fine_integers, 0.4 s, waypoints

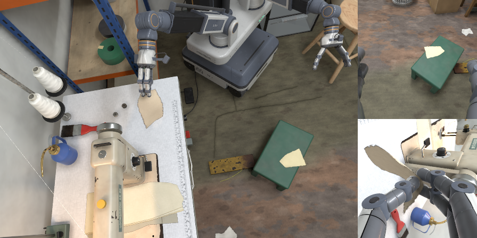R 182 -823 936, 45 -73 -52, 28 -44 86, 0, tips 0 -5 147, 12 7 148, -12 6 147. L 646 -115 603, 54 -65 -53, -76 -65 3, 126, tips 0 75 145, 12 -74 147, -12 -74 147. Camera 639 -1014 1697, -35 21 -91, 77 62 -15
18240,-82304,93624,20492,5880,3238,0,0,-519,14660,1152,728,14776,-1151,616,14730,64565,-11473,60287,22190,-9947,12098,12610,0,7515,14544,1152,-7410,14652,-1151,-7410,14652

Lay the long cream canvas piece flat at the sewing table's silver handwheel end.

14286,-75976,85715,22221,6361,2820,0,0,959,13948,1152,-445,14218,-1151,-478,14246,64587,-11453,60268,22184,-9940,12106,12610,0,7516,14543,1151,-7410,14652,-1152,-7410,14652
